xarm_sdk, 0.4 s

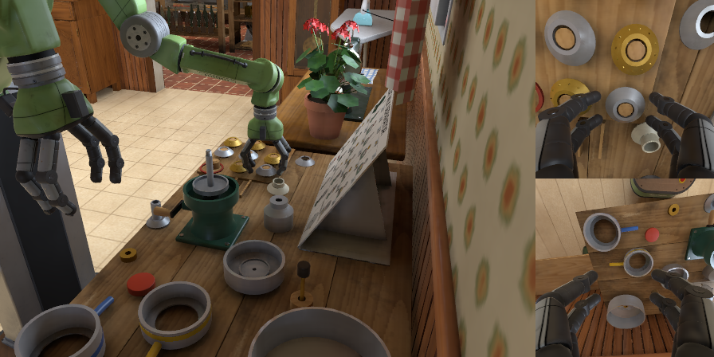R 476 -267 272, 18 1 -98, -6 100 0, 72, tips 18 -44 147, 18 44 147, -18 44 147, -18 -44 147. L 470 333 25, 1 2 -100, 96 28 1, 64, tips 19 40 146, 18 -40 146, -18 -39 146, -18 39 147. Base. Camera 924 -623 574, -37 79 -48, 90 43 1
right.set_servo_cartesian([475.5, -266.8, 271.9, 179.9, 10.1, -176.4])
right.set_gripper_position(482)
right.move_thumb(18.4, -43.6, 146.8)
right.move_index(18.4, 43.9, 146.6)
right.move_middle(-18.4, 43.9, 146.6)
right.move_ring(-18.4, -43.8, 146.8)
left.set_servo_cartesian([469.8, 333.2, 25.0, 179.2, -1.0, 106.3])
left.set_gripper_position(429)
left.move_thumb(18.8, 39.7, 146.1)
left.move_index(18.4, -39.9, 146.3)
left.move_middle(-18.4, -39.3, 145.9)
left.move_ring(-18.4, 39.3, 146.5)
base.move(0.0, 0.0, 0.0)

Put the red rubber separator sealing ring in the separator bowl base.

right.set_servo_cartesian([475.6, -266.7, 271.8, 180.0, 10.1, -176.4])
right.set_gripper_position(483)
right.move_thumb(18.4, -43.8, 146.8)
right.move_index(18.4, 43.8, 147.1)
right.move_middle(-18.4, 43.8, 147.1)
right.move_ring(-18.4, -44.1, 147.1)
left.set_servo_cartesian([442.4, 327.3, 64.7, 179.2, -0.9, 106.3])
left.set_gripper_position(435)
left.move_thumb(18.8, 39.4, 146.1)
left.move_index(18.4, -40.6, 146.0)
left.move_middle(-18.4, -39.7, 145.9)
left.move_ring(-18.4, 39.7, 146.5)
base.move(0.0, 0.2, 0.0)
